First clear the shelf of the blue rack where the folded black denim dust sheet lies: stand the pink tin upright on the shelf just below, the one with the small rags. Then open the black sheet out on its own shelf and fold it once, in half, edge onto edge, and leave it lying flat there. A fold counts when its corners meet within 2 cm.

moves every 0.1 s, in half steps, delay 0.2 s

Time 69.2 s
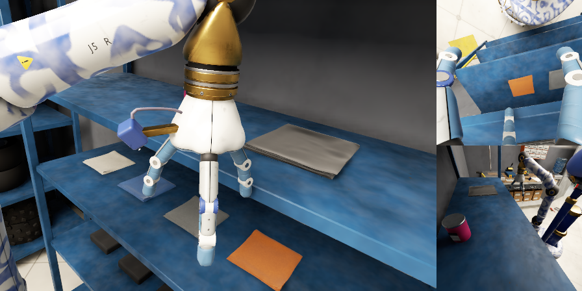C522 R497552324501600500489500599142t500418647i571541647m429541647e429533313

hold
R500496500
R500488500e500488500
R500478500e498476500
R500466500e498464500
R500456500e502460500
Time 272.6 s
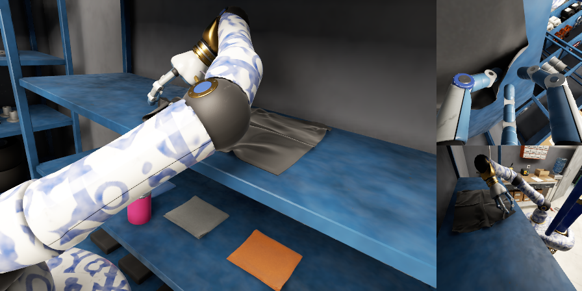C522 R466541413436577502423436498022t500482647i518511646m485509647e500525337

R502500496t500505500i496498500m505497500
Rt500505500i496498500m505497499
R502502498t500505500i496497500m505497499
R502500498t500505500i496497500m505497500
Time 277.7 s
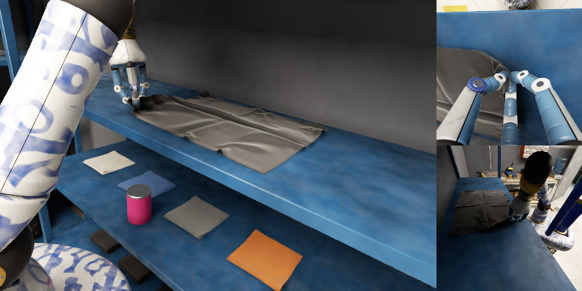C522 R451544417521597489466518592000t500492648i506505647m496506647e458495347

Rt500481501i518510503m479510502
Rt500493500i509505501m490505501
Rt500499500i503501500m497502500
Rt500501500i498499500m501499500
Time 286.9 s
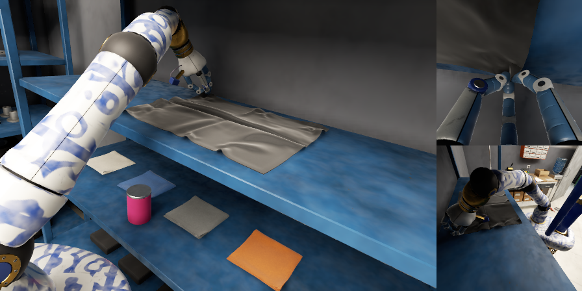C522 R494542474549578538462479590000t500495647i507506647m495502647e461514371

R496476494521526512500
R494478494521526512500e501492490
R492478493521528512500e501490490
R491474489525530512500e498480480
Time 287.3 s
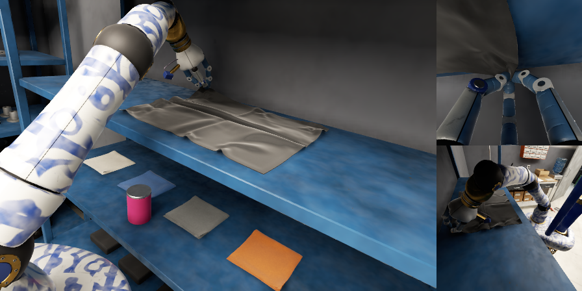C522 R493537473550577540480465591000t500495647i507506648m495503647e460511369

R485470483531532514500m538478459
R480468476535536515500
R480466474537540515500
R478468476539540515500
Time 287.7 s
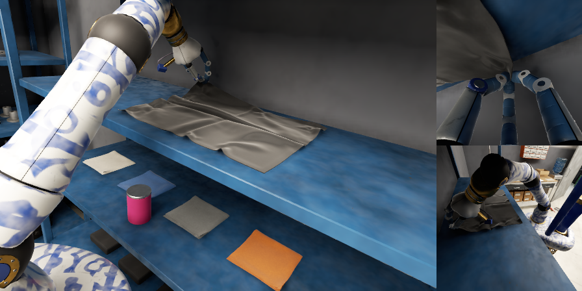C522 R491531470552573544507445583000t500495647i507505648m495503647e459505362

R480468476537538515500
R484472479531530512500
R487480485521522510500
R492490493512512505500
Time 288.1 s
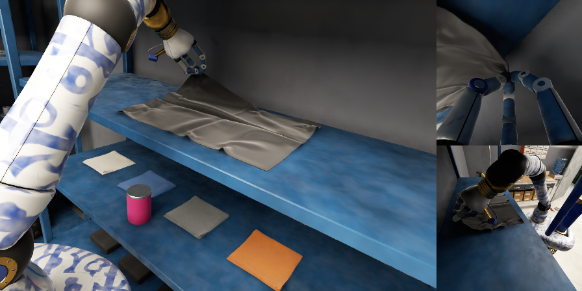C522 R486524465558566548534427559000t500495647i507505647m495503647e455498355

hold
hold
hold
hold
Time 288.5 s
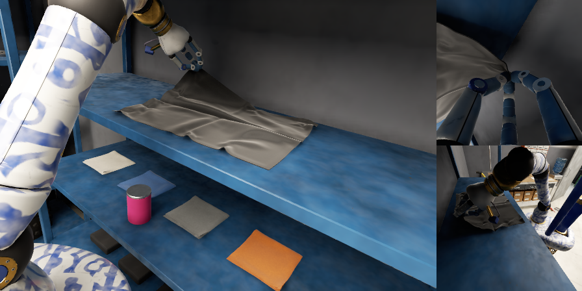C522 R485523464559564549540424551000t500495647i507506647m495503647e454497354

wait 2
R496490474508502505500
R492480447517504507500
R488470417527506512500
R484470402529506516500
R480484394527508520500
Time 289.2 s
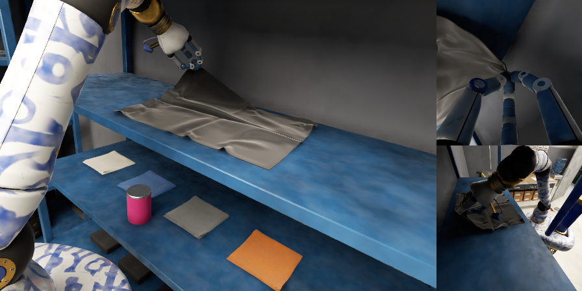C522 R484520457558562553544421544000t500495647i507506647m495503647e449490339

R478502394522508524500
R480518398516506527500
R483526404512504529500
R486536419508504527500
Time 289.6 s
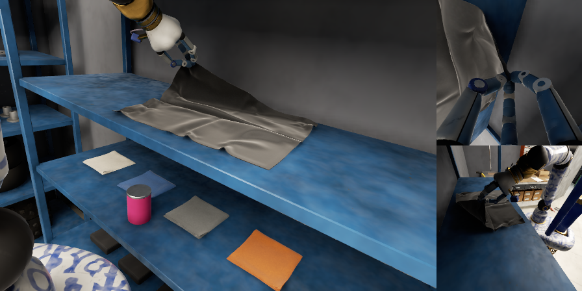C522 R480519435552559562557422526000t500495647i507506648m495503647e421484317

R488544429502504524500
R487552441496502522500t500533474
R490556449492502521500
R493552457493502517500
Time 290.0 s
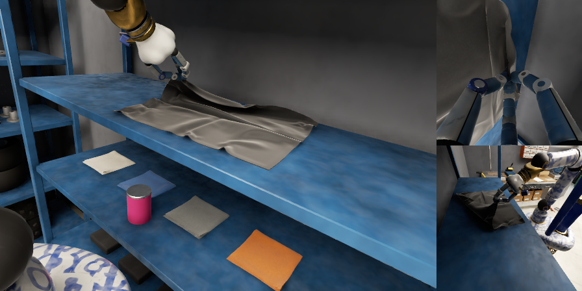C522 R477526420544563564570431520000t500495647i507506648m495503647e412486308

R493540467493502513500
R493522481495500508500
R498508494
R500502500498500502500
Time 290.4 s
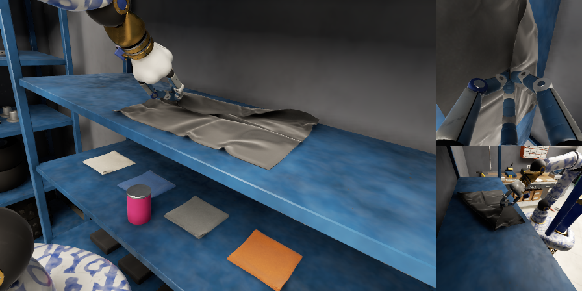C522 R475537410536571560578441522000t500495647i507506648m495503647e410487303

hold
R500500500
hold
hold
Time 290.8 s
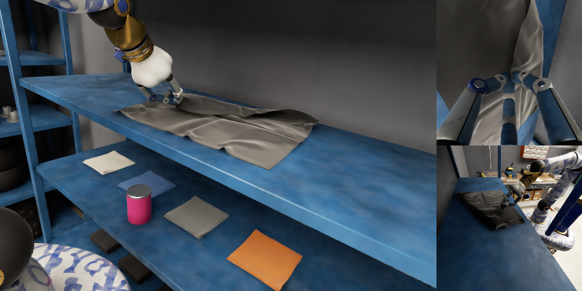C522 R475538409536572560579442522000t500495647i507506648m495503647e411487303

hold
hold
hold
hold
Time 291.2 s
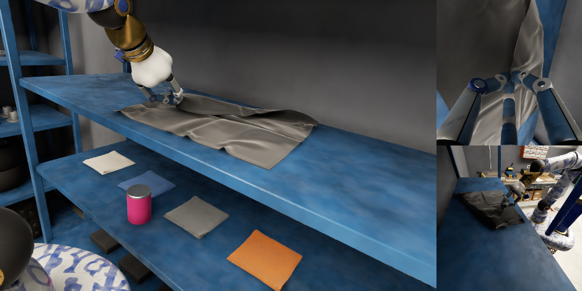C522 R475538409536572560579443522000t500495647i507506648m495503647e411487303

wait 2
R494498502498502504500
R488498501493506508500
R486498503491506509500
R486498503489506509500
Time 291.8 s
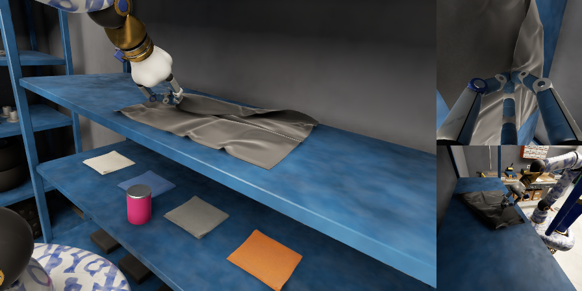C522 R474538409535573558580444522000t500495647i507506648m495503647e411486304

R484498503489508509500
R484498503491508509500
R484498503491508511500
R486498503491506511500
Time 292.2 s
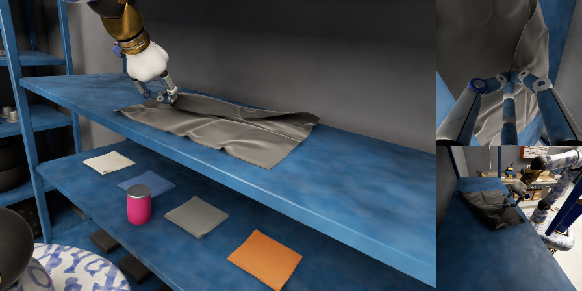C522 R471538410533579551585451522000t500495647i507506648m495503647e412486307

R486498503491506509500
R484498503491506509500
R484498503491506509500
R488498503491506509500
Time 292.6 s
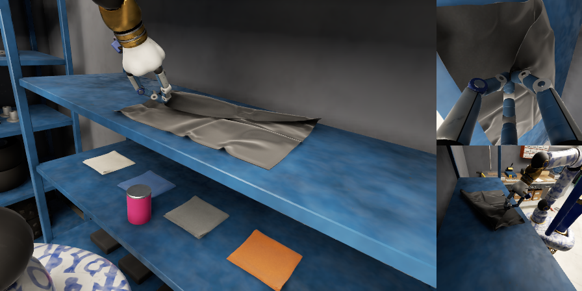C522 R467537410529585544589459520000t500495647i507506648m495503647e415485310

R494498502
R498498500498502502500
hold
hold
